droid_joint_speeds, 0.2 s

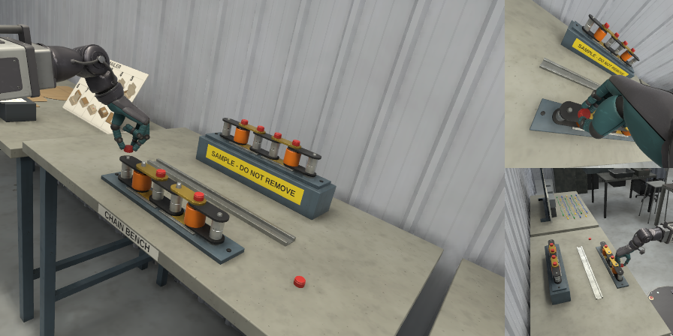R joints -12 97 19 -17 -65 29, 643 86 978, -1 0 -100, 97 -26 -1, 15, tips 15 30 122, 23 59 122, 5 60 123, -8 28 66, -17 31 57. Torso joints 617. Base. Camera 178 -720 1311, 73 59 -35, 68 -71 21

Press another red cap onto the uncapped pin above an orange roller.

[0.39, 0.05, 0.024, 0.40, 0.15, -0.69, 1.00, 0.000, 0.000, 0.000, 0.000, 0.000, 0.000, 0.000, 0.000, 0.000, 0.000, 0.000, 0.000, 0.000, 0.000, 0.000, 0.000, 0.000, 0.000, 0.00]
